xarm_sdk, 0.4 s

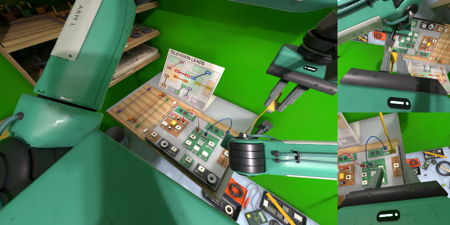R 456 -57 242, 64 -7 -77, -10 -99 0, 55. L 450 -58 472, 0 0 -100, 11 99 0, 17. Base. Head 32 50. Camera 121 41 707, 54 34 -77, 53 -85 0
right.set_servo_cartesian([456.1, -57.4, 242.0, 179.9, -40.1, -5.8])
right.set_gripper_position(427)
left.set_servo_cartesian([450.0, -58.3, 472.5, 179.9, 0.1, 173.7])
left.set_gripper_position(131)
base.move(0.0, 0.0, 0.0)
head.move(32.1, 49.8)

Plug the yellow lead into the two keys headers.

right.set_servo_cartesian([462.7, -59.1, 242.2, 179.9, -40.1, -5.8])
right.set_gripper_position(404)
left.set_servo_cartesian([450.0, -58.2, 472.5, 180.0, 0.1, 173.7])
left.set_gripper_position(0)
head.move(32.1, 49.7)
